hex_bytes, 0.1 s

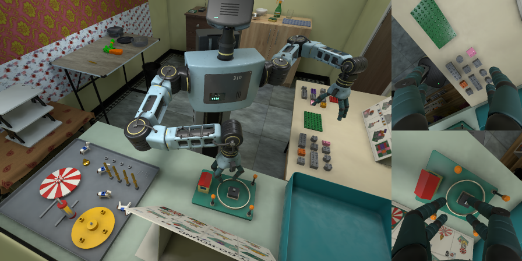R 122 665 457, 4 100 0, 98 -4 21, 36, tips 18 -26 131, 19 26 131, -19 26 131, -19 -26 131. L 641 598 784, -1 100 -1, 54 0 -84, 112, tips 19 66 131, 19 -66 131, -19 -66 131, -19 66 131. Base. Camera 1575, 0 69 73, 100 -1 0

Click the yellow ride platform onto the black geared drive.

8086D47E7800800800ADC800800800800800800800800800800800800800800800800800800000800800800800800800800800800800800800800800800
